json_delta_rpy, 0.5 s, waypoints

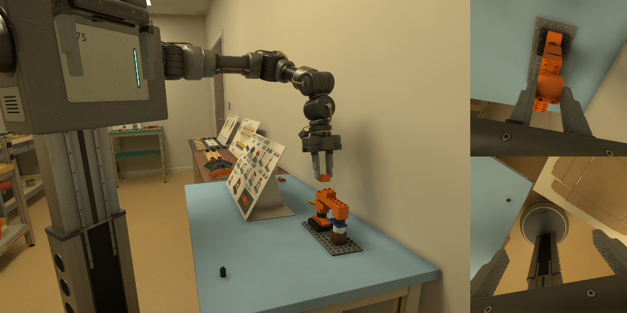R 363 -133 487, 0 0 -100, 0 -100 0, 110. L 554 410 191, 15 -15 -98, 72 70 0, 31. Camera 739 -378 439, -53 81 -23, 84 54 -3

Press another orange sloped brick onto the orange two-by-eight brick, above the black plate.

{"right": {"position": {"x": 0.2, "y": 0.1, "z": -0.1}}, "left": {"position": {"x": -1.1, "y": 0.7, "z": -28.9}, "rotation": {"roll": 0.5, "pitch": 0.6, "yaw": 0.5}, "grip": 0.18}}
